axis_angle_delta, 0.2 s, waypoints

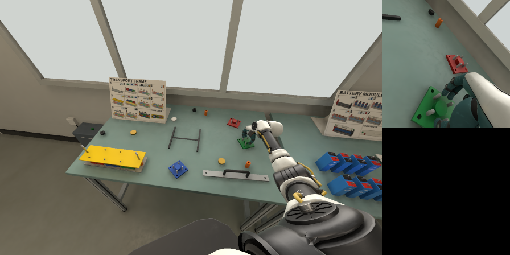R 480 -582 860, 0 0 -100, 99 -12 0, 44, tips 15 17 124, 24 76 125, 6 77 125, -10 40 66, -22 39 60. Base. Head -22 45. Camera 66 -37 1558, 65 -26 -71, -37 -93 0

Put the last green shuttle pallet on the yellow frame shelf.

position: 0.1 0.0 -1.6; rotation: -0.24 -0.13 -0.96 0.6; gripper: 4.4; thumb: 0.0 0.0 0.0; index: 0.0 -0.1 0.0; middle: 0.0 -0.1 0.0; ring: 0.0 0.0 0.0; little: 0.0 -0.1 0.0
base: 0.0 -0.1 -0.1
